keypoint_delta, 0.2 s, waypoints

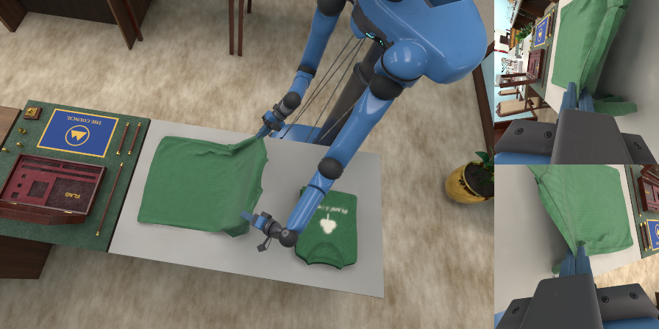R 111 1193 643, -58 70 -42, -80 -59 12, 5. L 42 1208 271, -70 52 48, 55 83 -8, 7. Base. Camera 1396, 4 92 38, 100 -4 0

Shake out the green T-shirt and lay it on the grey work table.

R499501500494495500503502499 L498500500497498500502505499 B501500500
